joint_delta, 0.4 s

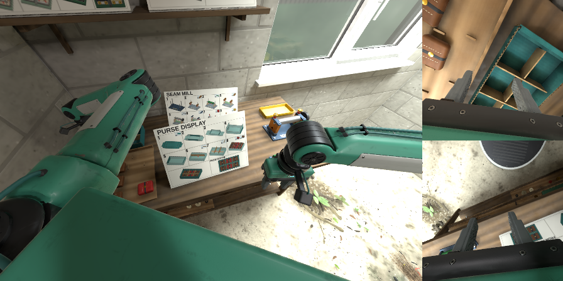R joints 93 38 -92 136 91 -88 79, 371 -111 1103, 0 0 -100, -32 95 0, 52. L joints 91 13 110 85 87 70 44, 431 706 968, 0 -1 -100, 62 79 -1, 68. Torso joints 747. Base. Head 17 49. Camera 131 24 1535, 63 19 -75, 29 -96 0

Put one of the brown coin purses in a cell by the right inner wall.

L503448533629549463325500 B500500500 E501500
